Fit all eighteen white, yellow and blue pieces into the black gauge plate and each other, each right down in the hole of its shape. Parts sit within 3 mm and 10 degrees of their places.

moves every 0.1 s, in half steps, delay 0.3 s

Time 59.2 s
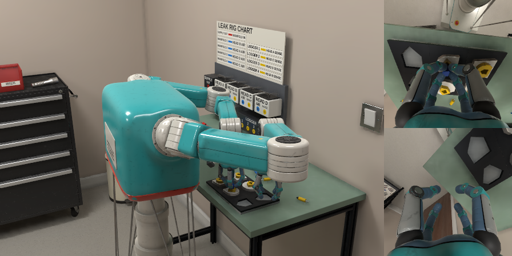C520 R557663539500600500586500550041t500472623i528500623m500527623r473500623e552600467 L532677579503600499403503522015t500511623i512500623m500483624r488500623e523619652

L496480516500490500500m500501500
L493484535500482500500r498500500
L484490564500470502500
L476494589500460502500
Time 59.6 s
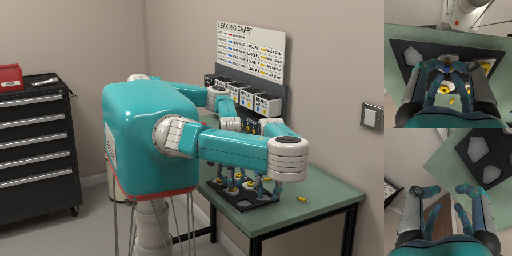C520 R557663539500600500586500550041t500472623i528500623m500527623r473500623e552600467 L532674580503600499402503521025t500518623i519500623m500480623r482500623e523617653

L474496605500456502500e473514602
L475498609500454502500
L473498611500454502500
L471498610500456502500
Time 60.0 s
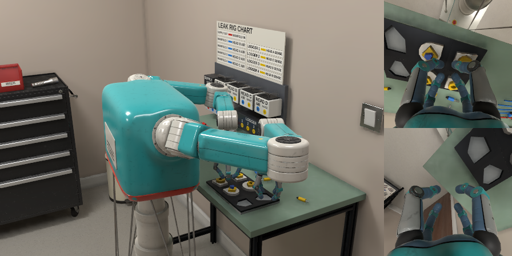C520 R557663539500600500586500550041t500472623i528500623m500527623r473500623e552600467 L528673596503600499400503496024t500519623i519500623m500481623r481500623e520619671

L473500611501456502500
L473500611501454502500
L470498612502454500500
L470496612502456500500
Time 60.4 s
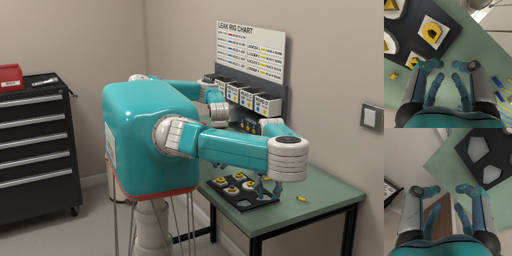C520 R557663539500600500586500550041t500472623i528500623m500527623r473500623e552600467 L523673620502600499407501463024t500519623i519500623m500481623r481500623e508619695

L473496611500456502500
L474498607500456502500
L478498589501460502500
L482498566501468502500
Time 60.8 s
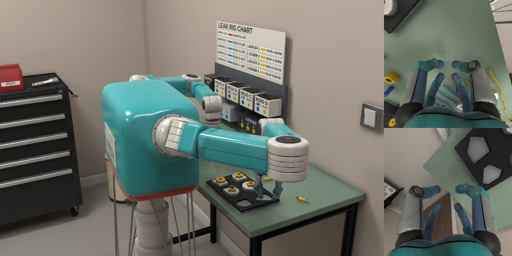C520 R557663539500600500586500550041t500472623i528500623m500527623r473500623e552600467 L517673645501600500425501434024t500519623i519500623m500481623r481500623e488617714

L491502537500480500500
L496506516500490500500
L499508504
hold
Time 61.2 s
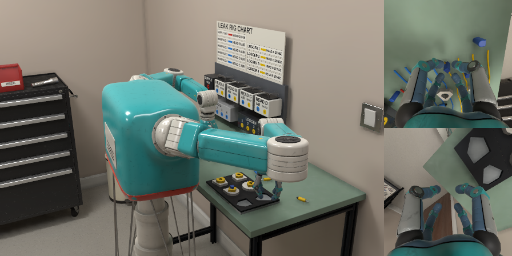C520 R557663539500600500586500550041t500472623i528500623m500527623r473500623e552600467 L513674662500600500446500416024t500519623i519500623m500481623r481500623e473613723

L498500500
L498498500
hold
hold
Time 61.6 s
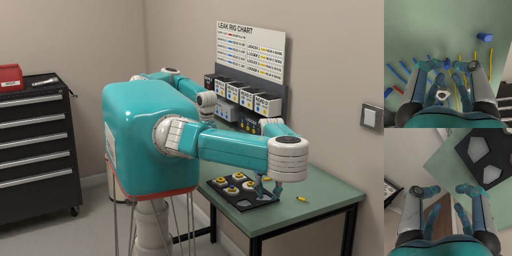C520 R557663539500600500586500550041t500472623i528500623m500527623r473500623e552600467 L513675663500600500448500414024t500519623i519500623m500481623r481500623e473614723

L502508500500506498500t500495500i496500500m500505500r504500500
L504516501500512498500
L502516500i496500500m500505500
L500510500t500495500i495500500m500505500r504500500
Lt500495500m500505500r504500500
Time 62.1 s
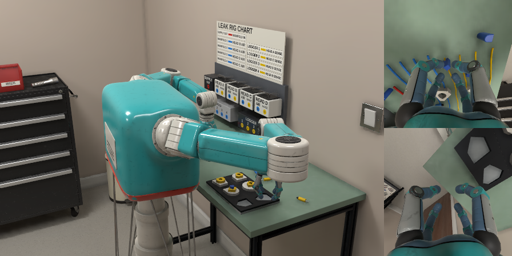C520 R557663539500600500586500550041t500472623i528500623m500527623r473500623e552600467 L514677663500600500446500416021t500517623i518500623m500483623r482500623e473615722

Li495500500m500505500r504500500
Lt500495500i495500500m500506500r505500500
Lt500501500i495500500m500500499r505500500
L498484500i495500500m500500499r505500500
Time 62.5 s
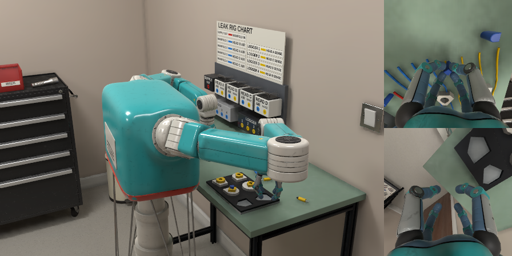C520 R557663539500600500586500550041t500472623i528500623m500527623r473500623e552600467 L514679663500600500444500417010t500511623i513500623m500488624r486500623e473616722

L498470500t500495497i495500497m500508496r505500497
L500454498500498500500t500488494i486500491m500517491r513500492
L503444495500492500500t500483491i479500485m500525486r521500486
L509452480500470500500t500483490i478500484m500525484r522500485
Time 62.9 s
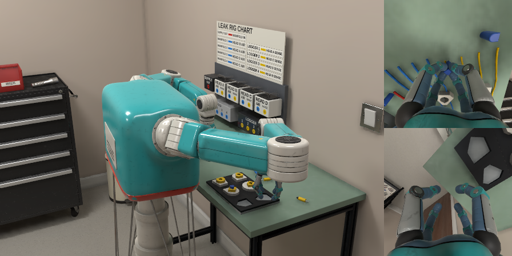C520 R557663539500600500586500550041t500472623i528500623m500527623r473500623e552600467 L514677663500600500444500417011t500512624i511500624m500487624r489500624e473614723

L515466463500446502500i479500485
L527482441500426502500i479500486r521500486
L537492427500412500500
L538496421500406500500e586516445
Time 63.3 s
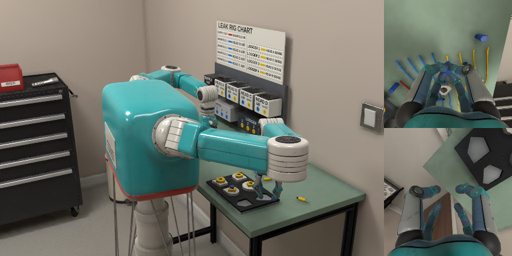C520 R557663539500600500586500550041t500472623i528500623m500527623r473500623e552600467 L515668660500600500458500409006t500509623i509500623m500489624r490500623e478611721

L539496419500404500500
L541496417500404498500
L541496417500404498500
L539496419500404500500
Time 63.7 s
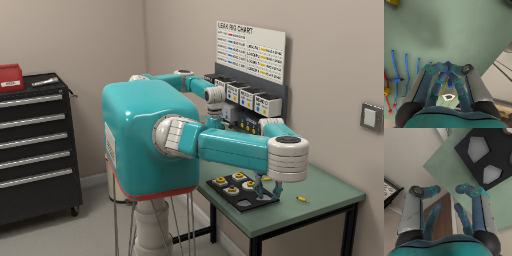C520 R557663539500600500586500550041t500472623i528500623m500527623r473500623e552600467 L523667645500600500521500402006t500509623i509500623m500489624r490500623e496615709

L539498419500404500500
L539500417500404498500i480500487m500525483
L539498417500406498500
L539496417500406500500
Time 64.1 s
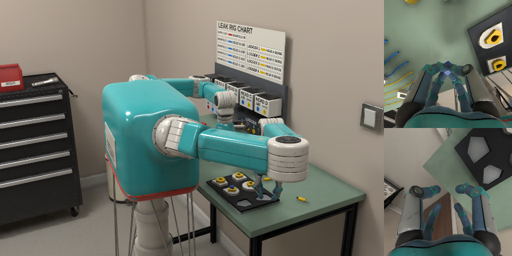C520 R557663539500600500586500550041t500472623i528500623m500527623r473500623e552600467 L532667627499600500580501440006t500509623i509500623m500489624r490500623e510619693

L539494415500404500500
L538496414500404498500
L535496416500406498500
L533496426499410498500i480499487m500526482r520499486
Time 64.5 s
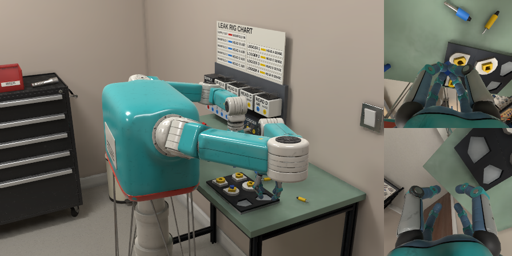C520 R557663539500600500586500550041t500472623i528500623m500527623r473500623e552600467 L541667609499600500600501507006t500509623i509500623m500489623r490500623e519621674

L532498438499418498500
L520500460500442498500
L509504480500468500500i480499487r520499487
L503506495498486500500
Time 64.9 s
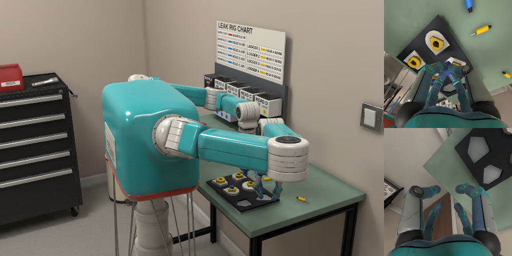C520 R557663539500600500586500550041t500472623i528500623m500527623r473500623e552600467 L548667591500600500573500569006t500509623i509500623m500489623r490500622e523621657

L500508500
L498504501500500498500
L498500501i481499488r519499488
hold
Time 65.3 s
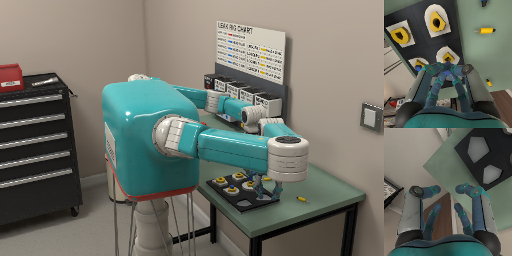C520 R557663539500600500586500550041t500472623i528500623m500527623r473500623e552600467 L551669587500600500556500583006t500509623i509500623m500489623r490500622e523622654

hold
hold
L498498501498500501500
L497502503496498501500
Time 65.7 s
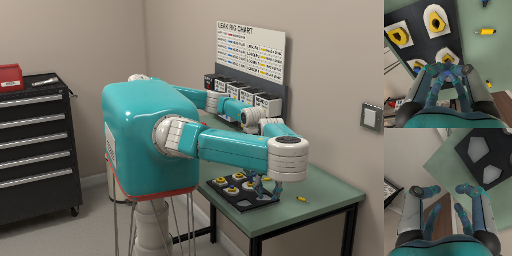C520 R557663539500600500586500550041t500472623i528500623m500527623r473500623e552600467 L551669588500600500556500583006t500509623i509500623m500489623r490500623e522622654

L497504503
L498506501i481499488m500527481r519499488
L498508501i481499488r519499488
L498508501i481499488r519499488
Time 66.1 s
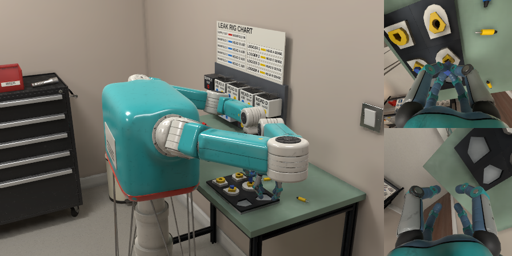C520 R557663539500600500586500550041t500472623i528500623m500527623r473500623e552600467 L550670588500600498555502583006t500509623i509500623m500489623r490500623e522623655

L498504501i481499488r519499488
Li481499488r519499488
Li481498488r519499488
Li481498488m500527480r519498488
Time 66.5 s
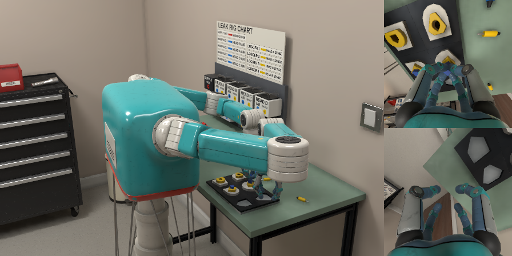C520 R557663539500600500586500550041t500472623i528500623m500527623r473500623e552600467 L550672588500600498555502583006t500509623i509500623m500490623r490500623e522624656

L498498500t500487493i486499492m500522486r514499492
L498506500t500496498i495500498m500508497r505500498
L498514500t500501500i501500500m500499500r499500500
L498514500t500502500i502500500m500498500r498500500
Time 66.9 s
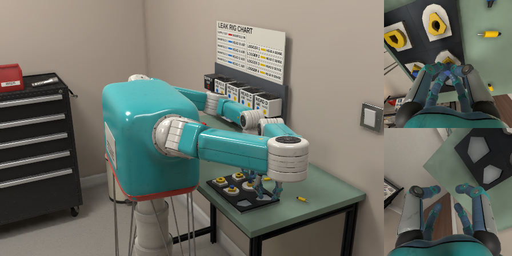C520 R557663539500600500586500550041t500472623i528500623m500527623r473500623e552600467 L550673589500600498555502583006t500509623i509500623m500490623r490500623e522625656

L499510498t500503499i503500499m500497499r497500499
Lt500504499i504500499m500496499r496500499
L498494500t500509500i508500500m500491499r491500500
L500484500m500493500r493500501
